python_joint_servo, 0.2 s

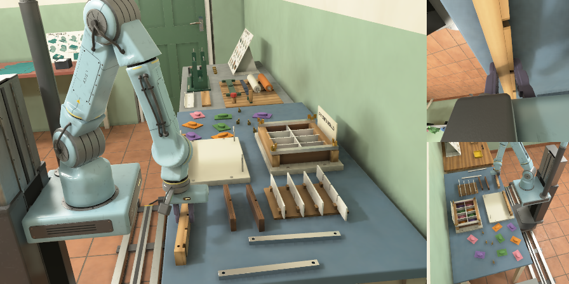R joints 40 28 8 140 -21 15 -106, 335 -181 32, 0 0 -100, 100 -7 0, 23. Torso joints 530. Base. Camera 409 -1046 603, 3 92 -39, 100 -6 -7
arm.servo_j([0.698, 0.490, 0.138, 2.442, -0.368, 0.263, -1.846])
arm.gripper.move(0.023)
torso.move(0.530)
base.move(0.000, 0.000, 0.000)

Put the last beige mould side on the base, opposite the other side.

arm.servo_j([0.716, 0.461, 0.163, 2.439, -0.366, 0.300, -1.864])
arm.gripper.move(0.000)
